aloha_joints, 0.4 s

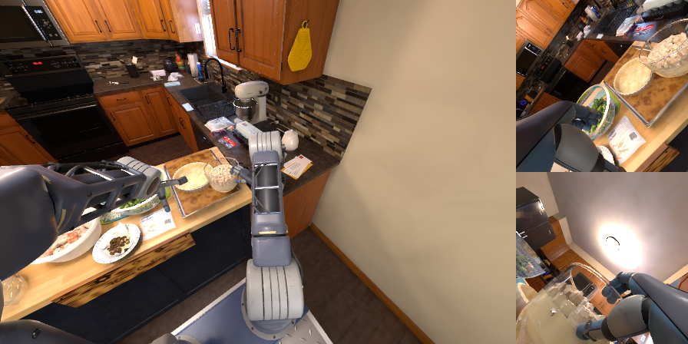R joints 32 61 -10 108 116 99 -165, 713 -297 1078, 74 43 -52, 45 25 86, 40, tips 14 17 107, 18 69 92, 4 71 93, -11 66 91. L joints -7 -1 15 128 -35 22 51, 593 9 1254, 0 0 -100, -100 0 0, 81, tips 13 10 103, 18 -89 104, 3 -89 105, -11 -90 102. Torso joints 705. Camera 132 -48 1701, 60 -41 -69, -56 -83 0
[-0.119, -0.023, 0.254, 2.239, -0.619, 0.379, 0.891, 1.00, 0.013, 0.010, 0.103, 0.018, -0.089, 0.104, 0.003, -0.089, 0.105, -0.011, -0.090, 0.102, 0.553, 1.064, -0.182, 1.887, 2.031, 1.736, -2.886, 0.50, 0.014, 0.017, 0.107, 0.018, 0.069, 0.092, 0.004, 0.071, 0.093, -0.011, 0.066, 0.091, 0.705]

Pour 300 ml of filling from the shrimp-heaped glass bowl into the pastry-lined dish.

[-0.119, -0.022, 0.255, 2.242, -0.626, 0.376, 0.898, 1.00, 0.013, 0.010, 0.103, 0.018, -0.089, 0.104, 0.003, -0.089, 0.105, -0.011, -0.090, 0.102, 0.568, 1.004, -0.166, 1.910, 2.025, 1.776, -2.869, 0.31, 0.012, 0.053, 0.096, 0.019, 0.068, 0.088, 0.004, 0.070, 0.094, -0.011, 0.066, 0.089, 0.706]
